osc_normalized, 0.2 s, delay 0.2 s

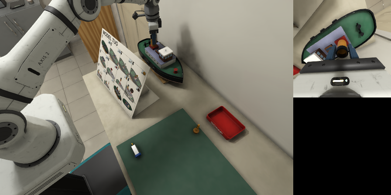R 755 223 168, 0 1 -100, 54 84 1, 39. Base. Camera 307 -386 675, 28 50 -82, 79 -60 -10

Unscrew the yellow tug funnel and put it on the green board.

[-0.002, -0.002, 0.002, -0.003, 0.000, -0.624, 0.29, 0.000, 0.000, 0.000]
